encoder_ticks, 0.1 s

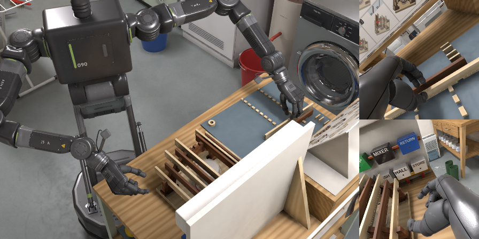R joints 77 27 -93 92 32 -28 120, 555 77 1009, 4 82 -57, 100 -5 0, 30, tips 15 16 124, 15 78 126, 7 44 74, -10 40 66, -21 39 60. L joints 60 102 -94 82 107 -10 -6, 337 709 921, 18 7 -98, -91 -37 -19, 15, tips 14 -32 124, 23 -62 125, 6 -62 125, -10 -40 66, -22 -39 60. Torso joints 348. Base. Camera 1331 5 2107, -67 17 -72, 27 96 -2
2928,2355,986,3099,2410,1729,3416,30,15,16,124,15,78,126,7,44,74,-10,40,66,-21,39,60,2735,3205,982,2982,3267,1933,1985,15,14,-32,124,23,-62,125,6,-62,125,-10,-40,66,-22,-39,60,348,0,0,2048

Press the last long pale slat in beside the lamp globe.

2928,2355,986,3099,2410,1730,3416,30,15,16,124,15,79,126,7,44,74,-10,40,66,-21,39,60,2731,3202,978,2979,3266,1941,1986,15,15,-32,124,23,-61,125,6,-62,125,-10,-40,66,-21,-39,60,348,0,0,2048
